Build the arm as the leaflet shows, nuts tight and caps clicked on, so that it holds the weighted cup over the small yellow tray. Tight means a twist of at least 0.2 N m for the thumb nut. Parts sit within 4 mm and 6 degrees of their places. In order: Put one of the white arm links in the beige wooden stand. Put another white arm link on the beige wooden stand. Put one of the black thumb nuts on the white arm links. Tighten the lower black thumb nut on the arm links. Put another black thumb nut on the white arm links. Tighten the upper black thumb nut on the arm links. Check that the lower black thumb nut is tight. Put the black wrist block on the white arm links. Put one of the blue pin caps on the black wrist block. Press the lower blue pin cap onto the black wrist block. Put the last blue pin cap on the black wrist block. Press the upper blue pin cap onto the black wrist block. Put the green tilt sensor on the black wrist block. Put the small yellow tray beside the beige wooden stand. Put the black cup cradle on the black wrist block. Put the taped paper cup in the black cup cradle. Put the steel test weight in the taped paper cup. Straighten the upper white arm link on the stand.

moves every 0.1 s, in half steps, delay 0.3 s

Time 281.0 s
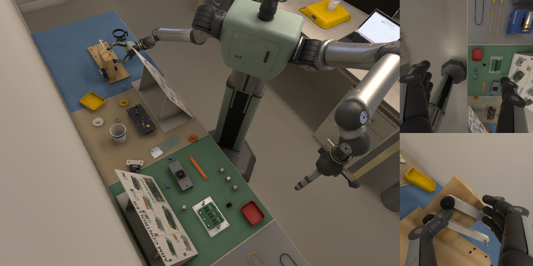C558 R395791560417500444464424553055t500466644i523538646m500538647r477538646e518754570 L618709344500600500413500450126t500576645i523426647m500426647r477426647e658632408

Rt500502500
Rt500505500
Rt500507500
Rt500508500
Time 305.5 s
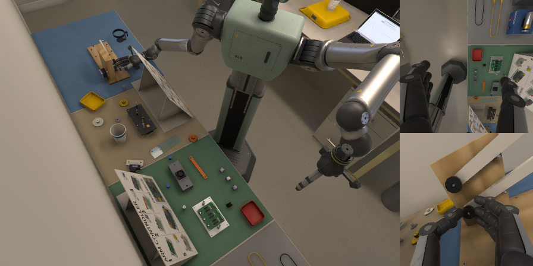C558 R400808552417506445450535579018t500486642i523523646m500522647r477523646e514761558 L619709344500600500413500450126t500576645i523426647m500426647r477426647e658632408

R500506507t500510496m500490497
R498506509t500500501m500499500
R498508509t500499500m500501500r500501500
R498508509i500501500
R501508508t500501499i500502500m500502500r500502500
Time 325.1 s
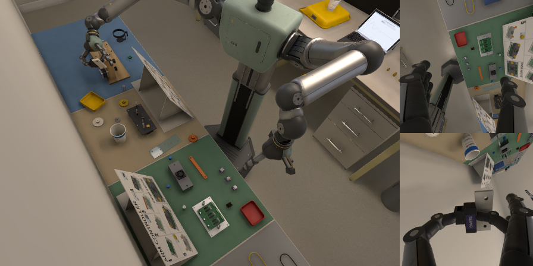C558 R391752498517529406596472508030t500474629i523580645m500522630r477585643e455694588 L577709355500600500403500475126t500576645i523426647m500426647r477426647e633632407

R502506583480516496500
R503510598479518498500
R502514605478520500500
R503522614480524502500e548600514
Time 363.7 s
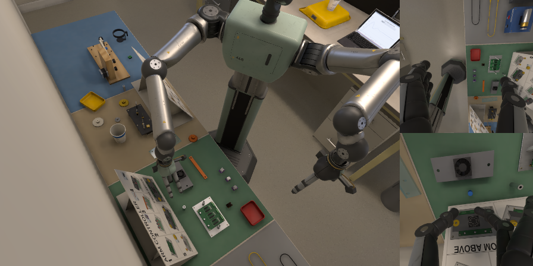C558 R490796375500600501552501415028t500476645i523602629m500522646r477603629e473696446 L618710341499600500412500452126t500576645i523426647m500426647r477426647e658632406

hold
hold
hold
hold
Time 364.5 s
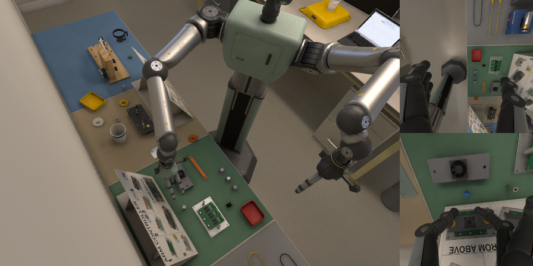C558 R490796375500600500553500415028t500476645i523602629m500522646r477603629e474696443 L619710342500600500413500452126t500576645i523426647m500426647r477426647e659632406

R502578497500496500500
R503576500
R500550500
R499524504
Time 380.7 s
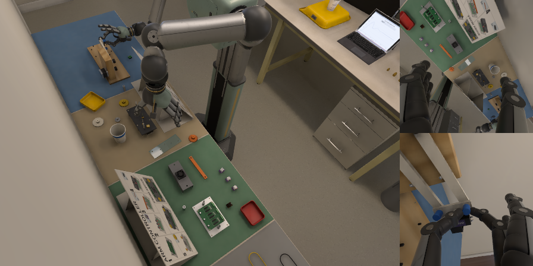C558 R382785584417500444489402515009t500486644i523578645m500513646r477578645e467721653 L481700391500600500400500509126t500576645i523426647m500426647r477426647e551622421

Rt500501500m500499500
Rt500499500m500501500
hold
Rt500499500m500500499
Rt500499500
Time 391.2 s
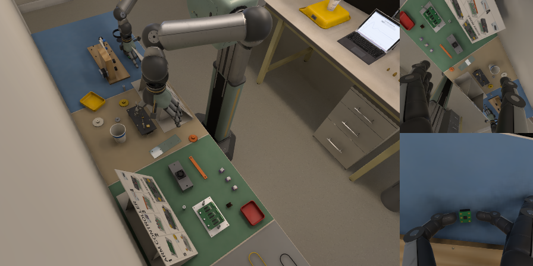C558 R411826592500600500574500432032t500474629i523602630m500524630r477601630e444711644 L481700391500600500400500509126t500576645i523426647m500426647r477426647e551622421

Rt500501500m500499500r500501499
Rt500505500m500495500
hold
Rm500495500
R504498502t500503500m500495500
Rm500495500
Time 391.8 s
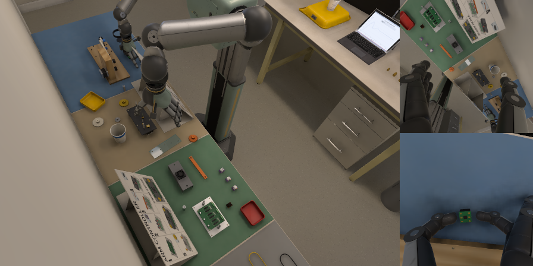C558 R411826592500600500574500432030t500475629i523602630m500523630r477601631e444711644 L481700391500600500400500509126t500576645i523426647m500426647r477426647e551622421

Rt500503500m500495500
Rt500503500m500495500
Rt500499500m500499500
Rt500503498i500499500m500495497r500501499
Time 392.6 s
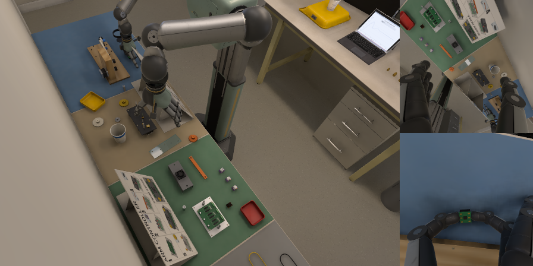C558 R412826592500600500574500432017t500480629i523601630m500515631r477601631e444710644 L481700391500600500400500509126t500576645i523426647m500426647r477426647e551622421

Ri500493505r500493505
R500502502502500502500i500493505
Ri500493505m500486492r500493505
R498500504
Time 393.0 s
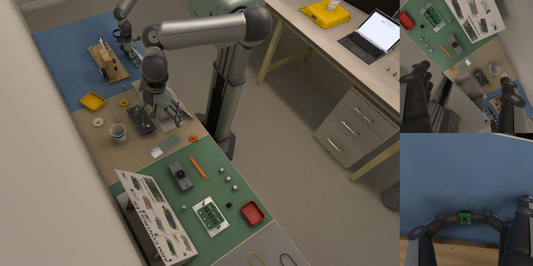C558 R412825592501600499574499433014t500481628i523597634m500512629r477597634e444710644 L482700391499600500400500508126t500576645i523426647m500426647r477426647e551622421

R498488506
R498468504r500493505
R496446504506496496500r500493504
R494428504509490488500i500501499r500494504
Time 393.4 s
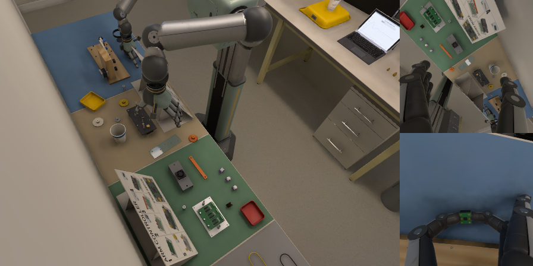C558 R412825592501600499574498433013t500482628i523594636m500513630r477595636e444710644 L482700391499600500400499509126t500576645i523426647m500426647r477426647e551622421

R490440505509486486500
R490464507507484484500r500496502
R490478507505484484500r500499501
R488480507505484484500
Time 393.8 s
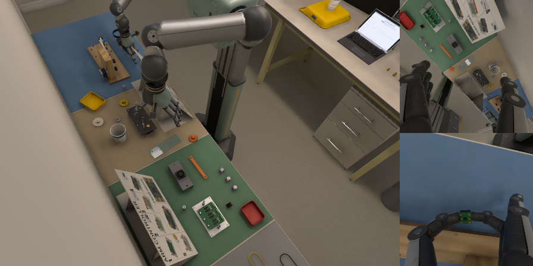C558 R411815593504600503576498435013t500482628i523586642m500513630r477586641e442706645 L481700392500600500400500509126t500576645i523426647m500426647r477426647e551622421

R490480505507484484500r500499500e470504464
R490480505507484484500r500503498e460482462
R486472507505480484500e458466464
R482458509499474486500r500499500e463452474
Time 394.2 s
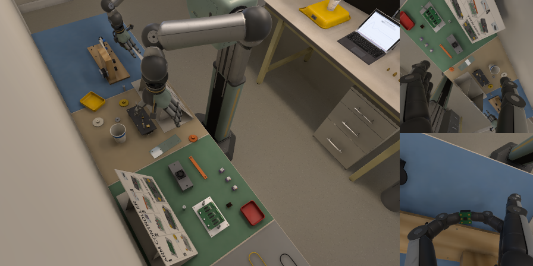C558 R408809595515599508583492445013t500482628i523584643m500513630r477585643e439708640 L481700391500600500400500509126t500576645i523426647m500426647r477426647e551622421

R479446511493468486500r500499501e467440480
R479442511491468486500e471440481
R477436511489466487500r500498501e477440483
R477430513487464489500r500502498e481438487
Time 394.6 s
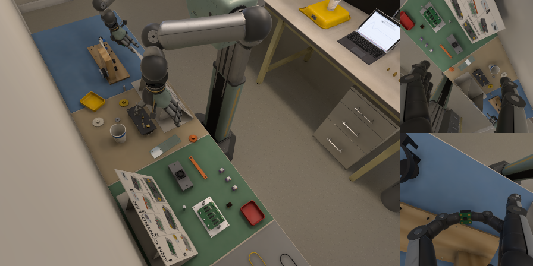C558 R404803596524596514590483459013t500482628i523584643m500513630r477586642e431701634 L481700391500600500400500509126t500576645i523426647m500426647r477426647e551622421

R477426513486462491500e485434489
R475424513486462493500t500510495m500485492r500500499e489432489
R471416511486462497500r500496502e493430490 Le490500500
R466420504488460503500r500494503e497434490
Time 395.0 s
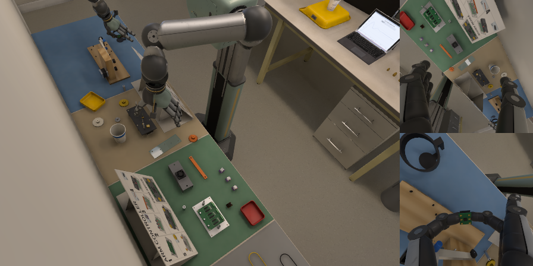C558 R399789599530595512595472485012t500482628i523584643m500512629r477584643e426687632 L481700391500600500400500509126t500576645i523426647m500426647r477426647e551622421

R449438481485454515500r500494503e498454492
R432462457483448529500e500476496
R427494438480448535500e498494496
R433518435480456533500e498512500
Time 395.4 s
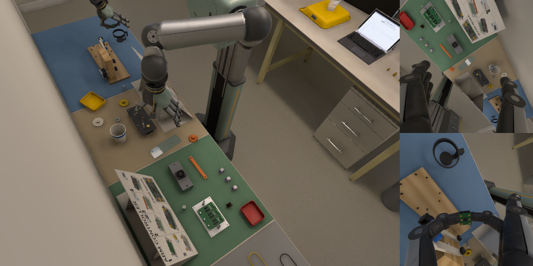C558 R394775601530595511594469512012t500483628i523584643m500512630r477583642e426672632 L481700391500600500400500509126t500576645i523426647m500426647r477426647e551622421

R462534458487474521500
R487536485494490510500
R500522498
hold
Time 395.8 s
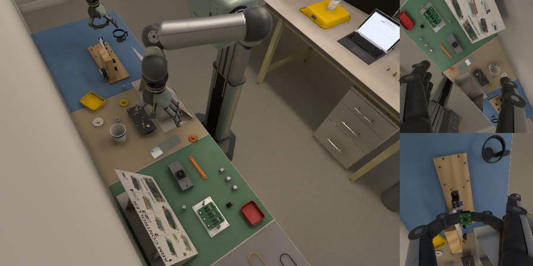C558 R378769591507600505587492549012t500483628i523584643m500512630r477579645e426670632 L481700391500600500400500509126t500576645i523426647m500426647r477426647e551622421

R504498500
hold
hold
hold
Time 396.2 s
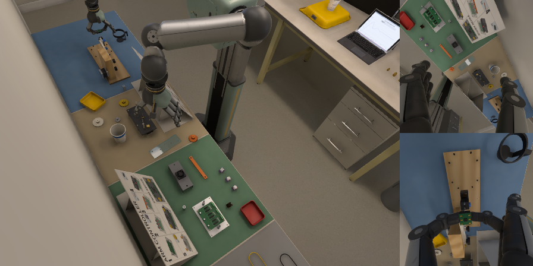C558 R375776588500600501582500557012t500483628i523584643m500512630r477579645e426672632 L481700391500600500400500509126t500576645i523426647m500426647r477426647e551622421

R502502500
R502508500502500498500
R504514500502500496500
R504518498502500494500
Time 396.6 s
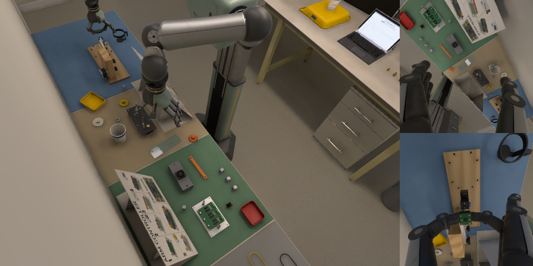C558 R375776588500600501583500556012t500483628i523584643m500512630r477579645e426673632 L481700391500600500400500508126t500576645i523426647m500426647r477426647e551622421

R502518498504500494500
R502514498
R502510500502498498500e491514484
R504508500e494514492
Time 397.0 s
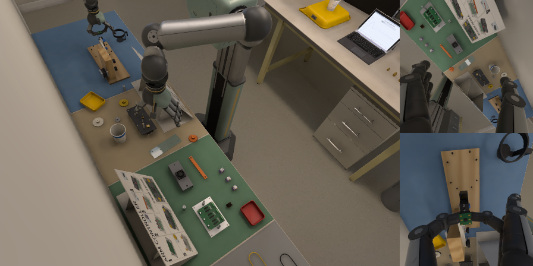C558 R375779588503600502583497556012t500483628i523584643m500512630r477579645e424673629 L481700391500600500400500509126t500576645i523426647m500426647r477426647e551622421

Re496508492
R504500500500500500500
R502496500
hold
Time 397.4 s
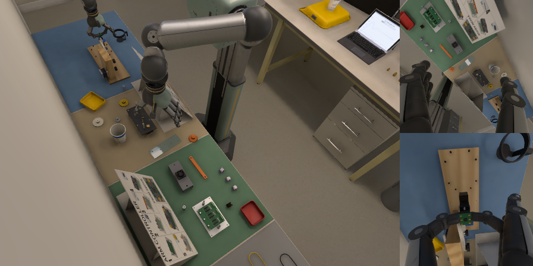C558 R374782587505600504582494557012t500483628i523584643m500512630r477579645e422675626 L481700391500600500400500508126t500576645i523426647m500426647r477426647e551622421

hold
R500498500500502498500
R500500500
R502502500
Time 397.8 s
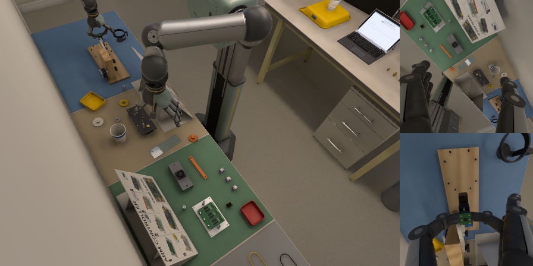C558 R375782587505600504582494557012t500483628i523584643m500512630r477579645e422675626 L481700391500600500400500509126t500576645i523426647m500426647r477426647e551622421

R502504500498500500500
R502504502
R504502502
R504502500
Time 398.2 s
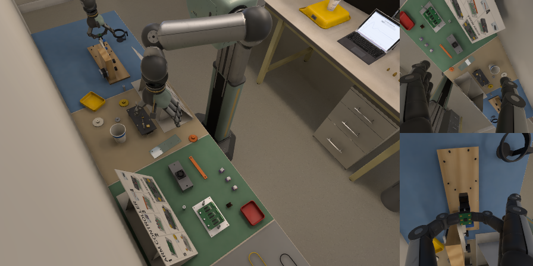C558 R374783587506600504582493556012t500483628i523584643m500512630r477579645e422676625 L481700391500600500400500509126t500576645i523426647m500426647r477426647e551622421

R504504498
R502504498
R502502500
hold
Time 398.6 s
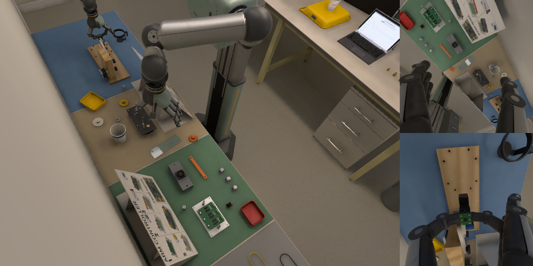C558 R374784588506600503582493556012t500483628i523584643m500512630r477579645e422676625 L481700391500600500400500509126t500576645i523426647m500426647r477426647e551622421

hold
Rt500505498i500503499m500491496
Rt500500501i500501500m500499500
Rt500499500m500500499
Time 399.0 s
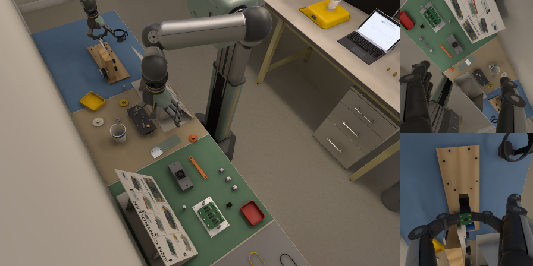C558 R374785587506600503582493556012t500483628i523584643m500512630r477579645e422677625 L481700391500600500400500509126t500576645i523426647m500426647r477426647e551622421

Ri500498501m500500499
Rt500498500i500499500m500500499
Rt500498500i500499500m500501499r500502499
Rt500494501i500505497m500506500r500506497
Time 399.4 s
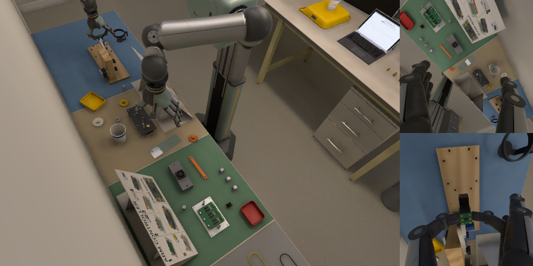C558 R374785587506600503582493556015t500482628i523585643m500514631r477579645e422677625 L481700391500600500400500509126t500576645i523426647m500426647r477426647e551622421

Rt500491501i500512492m500509500r500514492
Rt500493501i500513491r500514492
Rt500497500i500512492m500504500r500513491
Rt500501500i500509493r500511491
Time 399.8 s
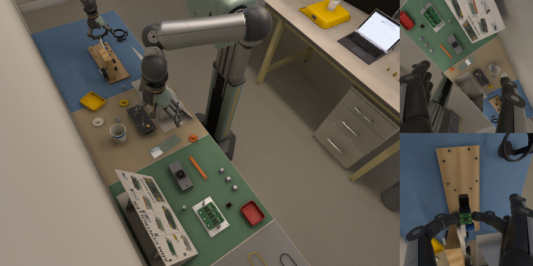C558 R374785587506600503582493556021t500479628i523585642m500518630r477582643e422677625 L481700391500600500400500509126t500576645i523426647m500426647r477426647e551622421

Ri500507495m500499500r500509493
hold
Rt500501501i500502498
hold
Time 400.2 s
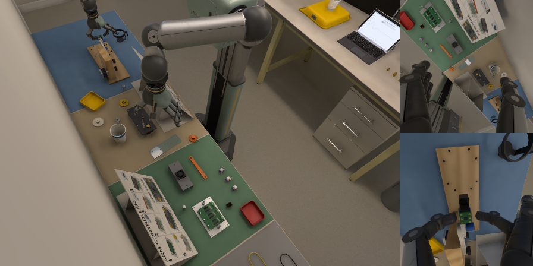C558 R374785587506600503582493556031t500475628i523599632m500523630r477597633e422677625 L481700391500600500400500509126t500576645i523426647m500426647r477426647e551622421

Ri500502498
Ri500504497
R504488500
R504472498i500502498
R504456496
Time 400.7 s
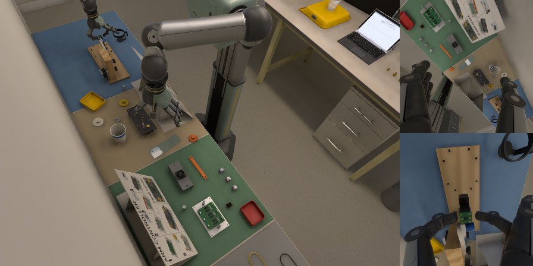C558 R374785587506600503582493556029t500476629i523600632m500522630r477602630e422677625 L481700391500600500400500509126t500576645i523426647m500426647r477426647e551622421

R502450492502504502500
R500458492502506502500
R502480496
R502494498
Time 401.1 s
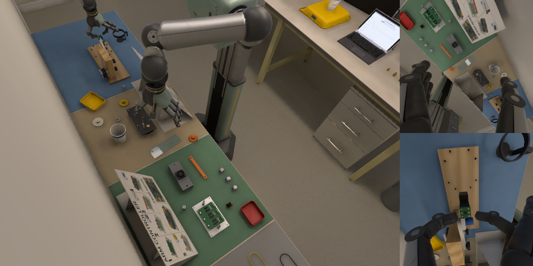C558 R374780587506600503582493556029t500476629i523603629m500522630r477602630e423675626 L481700391500600500400500509126t500576645i523426647m500426647r477426647e551622421

R502498500
hold
Rt500498502i500499501m500502502r500499500
Rt500488510i500492506m500513511r500493506
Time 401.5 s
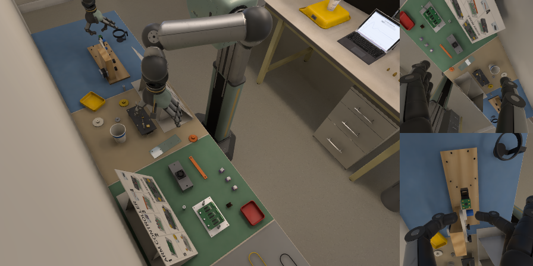C558 R374775586505600503584494554029t500476629i523603629m500522630r477602630e423673627 L481700391500600500400500508126t500576645i523426647m500426647r477426647e551622421

Rt500470517i500482512m500531517r500483511
Rt500456514i500475515m500540514r500477514
Rt500460507i500479512m500535506r500480511
Rr500486507
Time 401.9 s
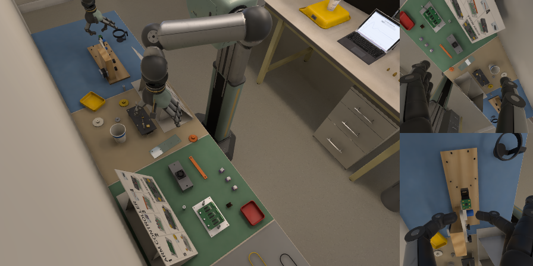C558 R374775586505600503584494554034t500474632i523601631m500526634r477600631e423673627 L481700391500600500400500509126t500576645i523426647m500426647r477426647e551622421

Rt500487498m500510499
Rm500506499
hold
R495490480500516502500t500503500i500496500m500497500r500496500
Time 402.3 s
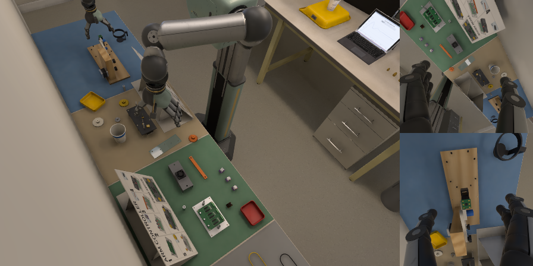C558 R374775586505600504584494554120t500429646i523577646m500568648r477578645e423673627 L481700391500600500400500509126t500576645i523426647m500426647r477426647e551622421

R481476443502546504500t500507500i500492500m500491500r500493500
R470472414504568506500t500510500i500490500m500490500r500491500
R471478406504578506500t500504501i500501500m500501500r500501500
R478490411502582504500t500506502i500498501m500499501r500497501
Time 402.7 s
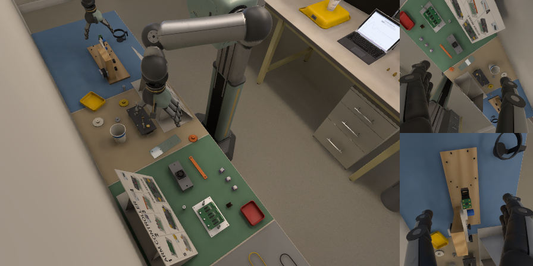C558 R373774585505600503586494550126t500426645i523574647m500572647r477573647e422673626 L481700392500600500400500509126t500576645i523426647m500426647r477426647e551622421

R484500411500582504500t500498500i500498500m500498500r500498500e476496417
R490508411498584502500t500501499i500496500m500497500e480502417
R498514414498582502500t500501498i500497499m500498499r500498499e484514423
R508524414500582502500t500503499i500498499m500499499r500498499e488528425
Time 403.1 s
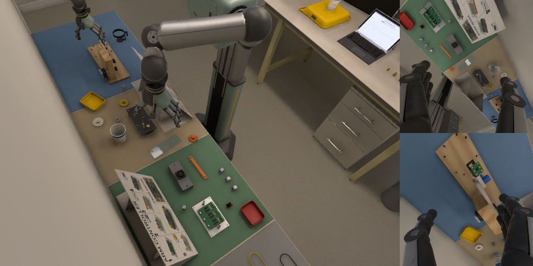C558 R367770566503600503600497497116t500433646i523569647m500567647r477568647e416673611 L481700391500600500400500509126t500576645i523426647m500426647r477426647e551622421

R515532409502582502500t500502500i500499500m500499500r500499500e490536419
R521542409502582502500t500510502i500495501m500495501r500495501e494530418
R525542405504584504500t500501500i500499500m500499500r500499500
R526540411506582506500t500503500i500497500m500498500r500498500
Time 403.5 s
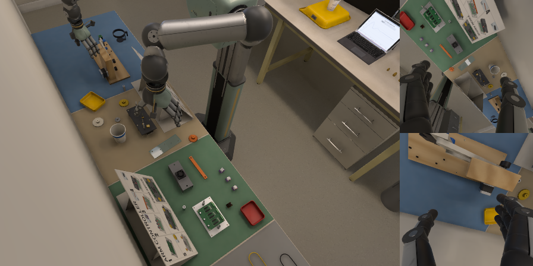C558 R365773549503600501584498445111t500435645i523563647m500563647r477564647e412675595 L481699391499600500400500508126t500576645i523426647m500426647r477426647e552621421

R532546411506582508500t500497498i500501499m500502499r500501499
R532544411503582512500t500497499
R532542411501582514500
R530542417497578514500i500501500r500501500
